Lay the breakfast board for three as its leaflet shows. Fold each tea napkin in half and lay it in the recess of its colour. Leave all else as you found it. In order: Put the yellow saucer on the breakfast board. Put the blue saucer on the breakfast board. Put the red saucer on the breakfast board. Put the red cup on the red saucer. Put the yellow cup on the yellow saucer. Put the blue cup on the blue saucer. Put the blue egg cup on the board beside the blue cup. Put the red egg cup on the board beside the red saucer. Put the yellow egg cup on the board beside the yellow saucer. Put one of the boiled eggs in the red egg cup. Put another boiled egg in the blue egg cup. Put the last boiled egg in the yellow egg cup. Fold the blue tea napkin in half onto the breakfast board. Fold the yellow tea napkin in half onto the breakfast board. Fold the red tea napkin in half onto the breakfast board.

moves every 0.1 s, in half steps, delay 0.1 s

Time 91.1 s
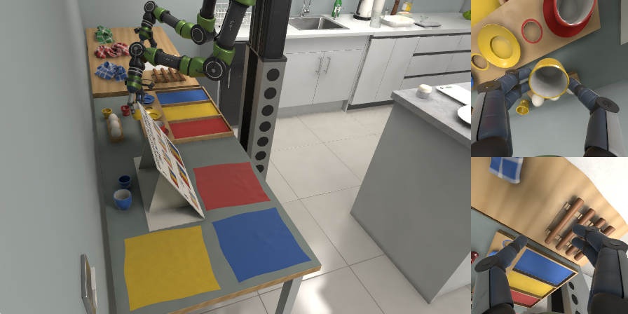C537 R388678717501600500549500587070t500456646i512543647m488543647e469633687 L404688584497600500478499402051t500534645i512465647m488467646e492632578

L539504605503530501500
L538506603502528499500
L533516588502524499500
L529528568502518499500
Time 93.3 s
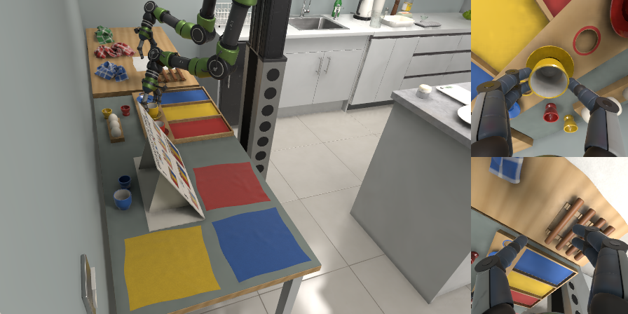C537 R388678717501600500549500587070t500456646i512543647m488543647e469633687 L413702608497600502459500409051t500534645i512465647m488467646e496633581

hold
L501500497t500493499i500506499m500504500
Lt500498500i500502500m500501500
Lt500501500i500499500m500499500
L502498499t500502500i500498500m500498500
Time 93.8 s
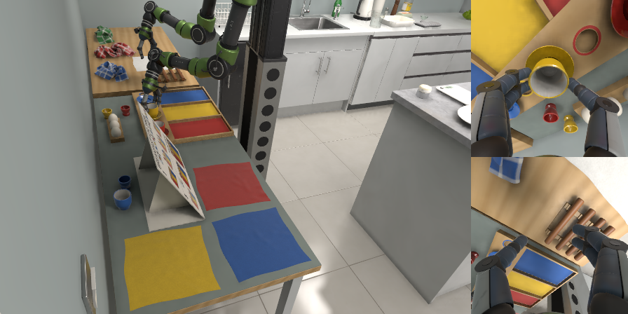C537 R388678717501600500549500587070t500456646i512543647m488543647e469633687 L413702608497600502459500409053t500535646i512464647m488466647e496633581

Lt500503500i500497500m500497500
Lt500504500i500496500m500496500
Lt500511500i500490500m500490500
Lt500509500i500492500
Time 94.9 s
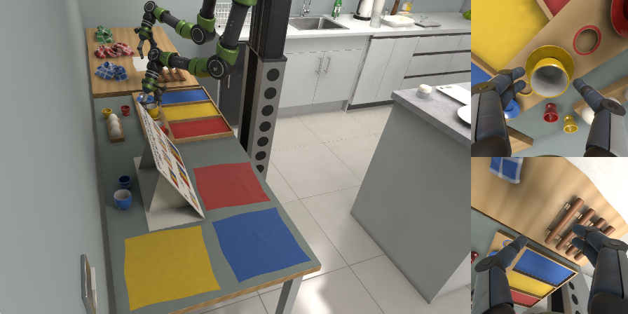C537 R388678717501600500549500587070t500456646i512543647m488543647e469633687 L413702608497600502459500409075t500547646i512454647m488454647e496633581

L503456497
L501440493500498500500
L494436470498492501500
L484444444498486501500
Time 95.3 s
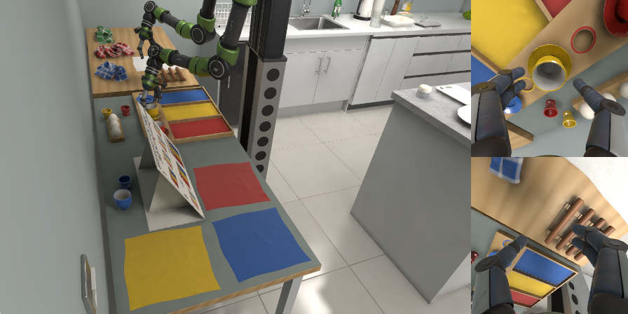C537 R388678717501600500549500587070t500456646i512543647m488543647e469633687 L413695608497600502459500409075t500547646i512454647m488454647e497633581

L474462413500478500500
L465478393500474500500
L461490380500470500500
L460496376500468500500
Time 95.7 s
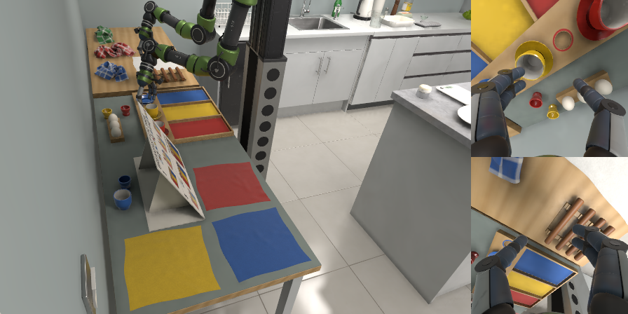C537 R388678717501600500549500587070t500456646i512543647m488543647e469633687 L408689594496600501471500404075t500547646i512454647m488454647e495633578

L458496377500468500500
L459496378498468501500
L459498378498466501500
L460502378497466499500
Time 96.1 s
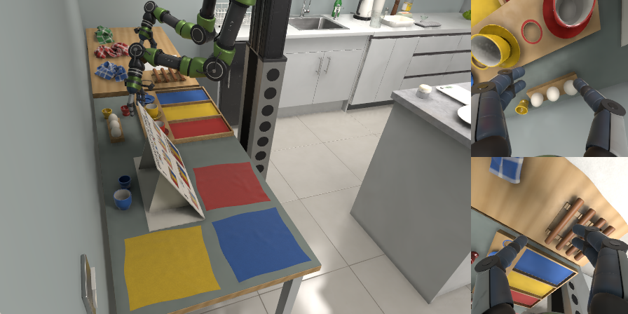C537 R388678717501600500549500587070t500456646i512543647m488543647e469633687 L401688574497600501489501401075t500547646i512454647m488454647e489631575

L458506377499464498500
L458508377499464498500
L461510375500464500500
L470512374498466501500
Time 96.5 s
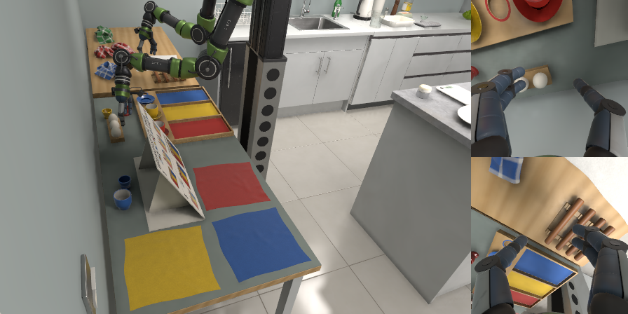C537 R388678717501600500549500587070t500456646i512543647m488543647e469633687 L394689557498600500506501400075t500547646i512454647m488454647e481629572

L483512370498470501500
L499510370497474499500
L515506372499478498500
L527504375500482500500
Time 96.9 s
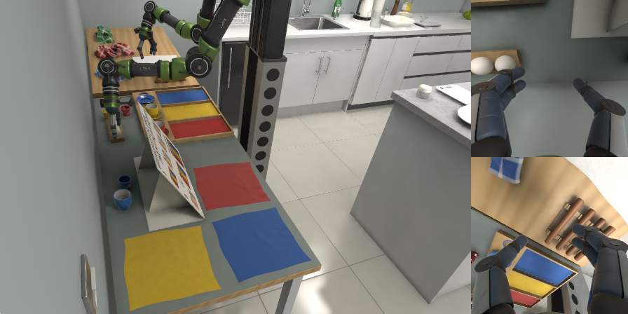C537 R388678717501600500549500587070t500456646i512543647m488543647e469633687 L390692536498600500524500403075t500547646i512454647m488454647e472625565

L535502374500486500500
L544504374498488501500
L545506376498490501500
L546506380498490501500
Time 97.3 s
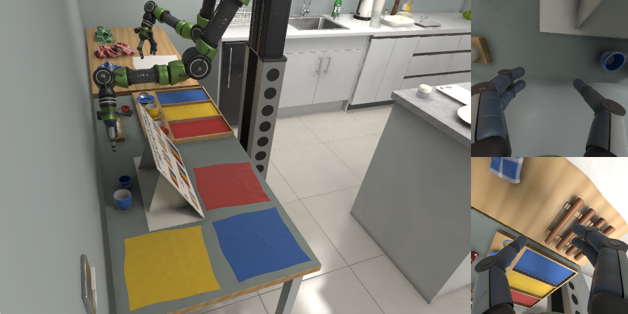C537 R388678717501600500549500587070t500456646i512543647m488543647e469633687 L396693512498600500534500406075t500547646i512454647m488454647e472624556

L544506381498492501500
L543504383498492501500
L544506385
L546506389500496500500
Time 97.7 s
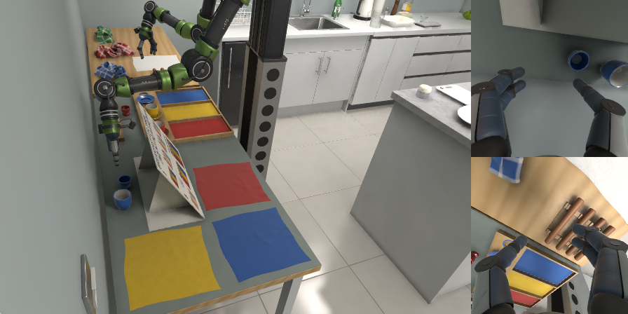C537 R388678717501600500549500587070t500456646i512543647m488543647e469633687 L403694493498600499538500408075t500547646i512454647m488454647e472622548

L547504393
L548502394
L546502395498498501500
L545502398
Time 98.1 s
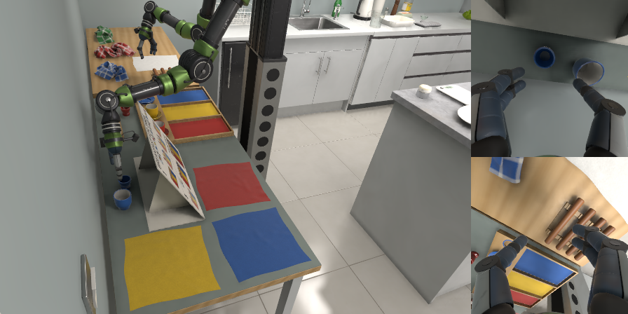C537 R388678716501600500549500587070t500456646i512543647m488543647e469633687 L410695475498600500539501408075t500547646i512454647m488454647e472619540

L541508413
L534514431
L521518458
L511516480
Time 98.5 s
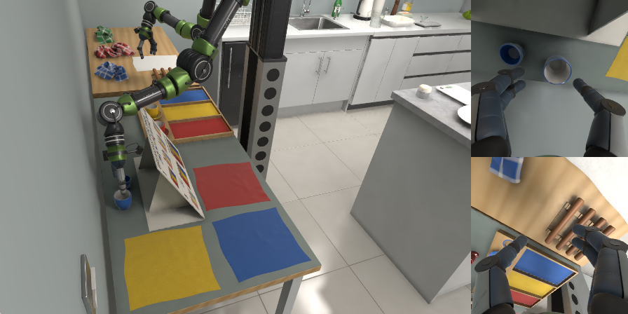C537 R388677716501600500549500587070t500456646i512543647m488543647e469633687 L416697461498600500540500408075t500547646i512454647m488454647e471615533

L504510494
hold
hold
hold
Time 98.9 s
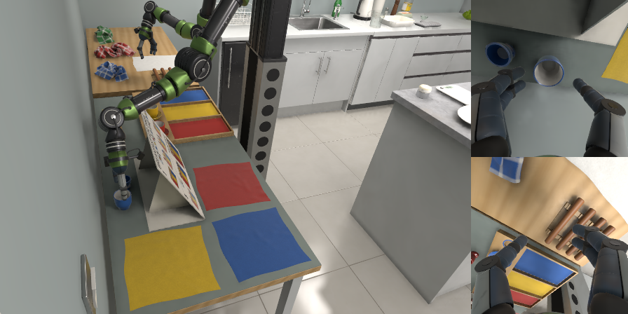C537 R388678716501600500549500587070t500456646i512543647m488543647e469633687 L417699459498600499540500408075t500547646i512454647m488454647e471614532

hold
hold
L501498502
L502498504
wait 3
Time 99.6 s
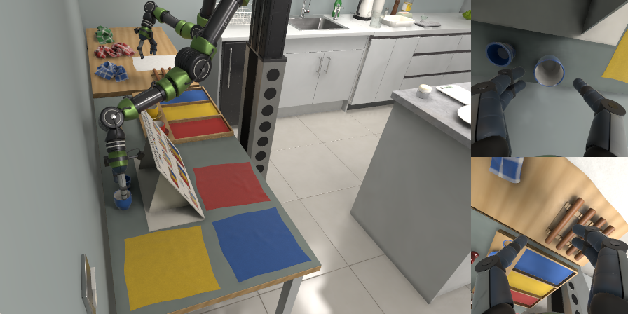C537 R388678716501600500549500587070t500456646i512543647m488543647e469633687 L416699460498600499540500408075t500547646i512454647m488454647e471615532

hold
L502502499
L502506499
L503512501
L501520502
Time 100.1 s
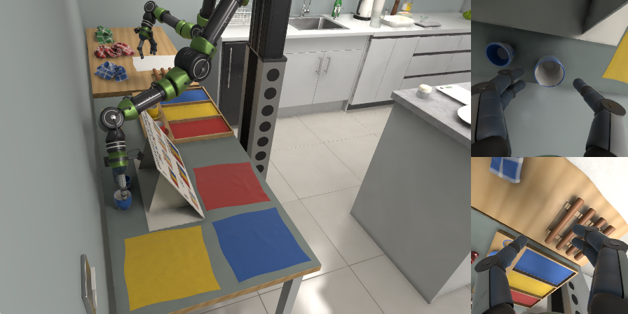C537 R388678716501600500549500587070t500456646i512543647m488543647e469633687 L416699459498600499540500408075t500547646i512454647m488454647e470614532

L501526502
L501530502501502497500
L500530500
L501528502
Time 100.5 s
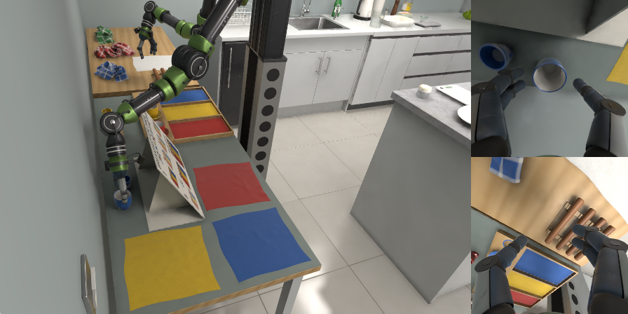C537 R388678716501600500549500587070t500456646i512543647m488543647e469633687 L416705460499600499539500408075t500547646i512454647m488454647e467610529

L501520502
L502514504
hold
hold
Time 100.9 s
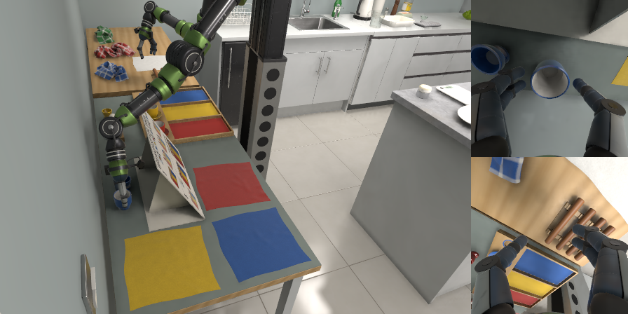C537 R388677716501600500549500587070t500456646i512543647m488543647e469633686 L416708460499600500539500408075t500547646i512454647m488454647e464606526

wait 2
Lt500496500i500504500m500504500
Lt500488500i500512500m500512500
Lt500488500
Lt500489500i500511500m500511500
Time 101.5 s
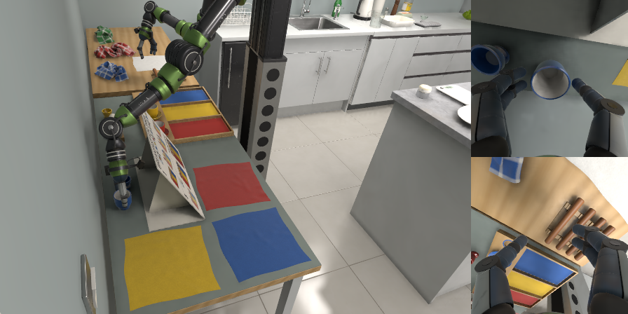C537 R388678716501600500549500587070t500456646i512543647m488543647e469633687 L416708460499600500539500408067t500543646i512458647m488458647e464606526

Lt500498500i500501500m500501500
Lt500496499i500501499m500502499
Lt500494498i500503499m500504499
hold
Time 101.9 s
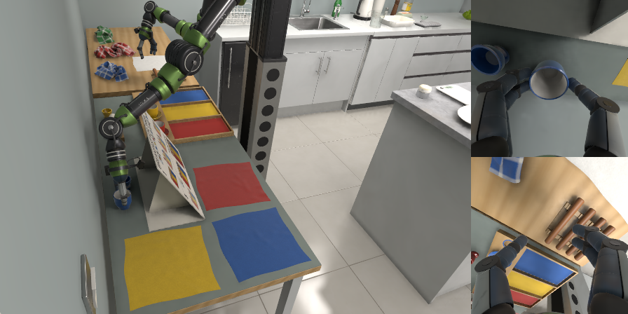C537 R388678716501600500549500587070t500456646i512543647m488543647e469633686 L416708460499600500539500408053t500535645i512465646m488464646e464606526

Lt500491499i500507499m500509499
Lt500492499
Li500507499
hold
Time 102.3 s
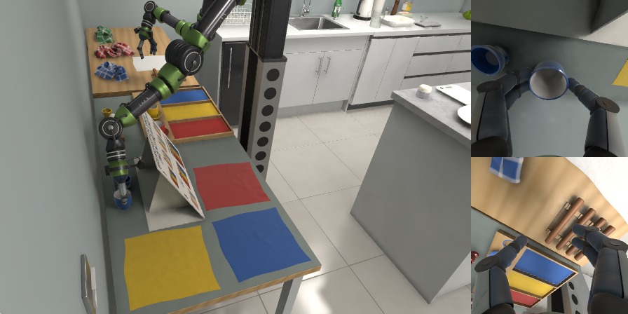C537 R388677716501600500549500587070t500456646i512543647m488543647e469633687 L416708460499600500539500408051t500534645i512466646m488465647e464606526

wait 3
L503496501
hold
hold
L504490500
L504482500
L503468501
L503454501
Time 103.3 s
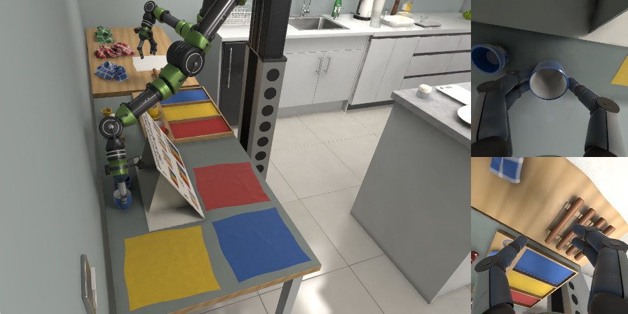C537 R388678716501600500549500587070t500456646i512543647m488543647e469633687 L416706459499600500539500408051t500534645i512466646m488465647e466609528

L503442503
L502438506
L497438519500502500500
L489442535
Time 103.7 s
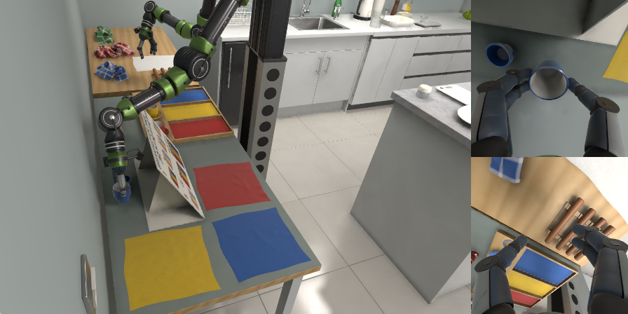C537 R388677716501600500549500587070t500456646i512543647m488543647e469633687 L416698460499600499539500408051t500534645i512466646m488465647e470614531

L479460561
L468478583500502500500
L464492598
L462496604500504500500
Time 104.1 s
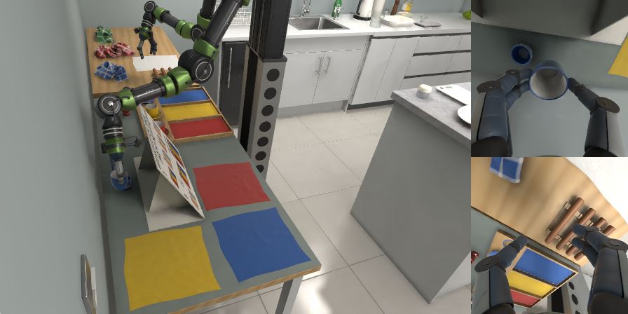C537 R388678716501600500549500587070t500456646i512543647m488543647e469633687 L411692472499600499538500408051t500534645i512466646m488465647e473620540

L460496604
L458496605500504500500
L457496608502504499500
L456496610502506499500
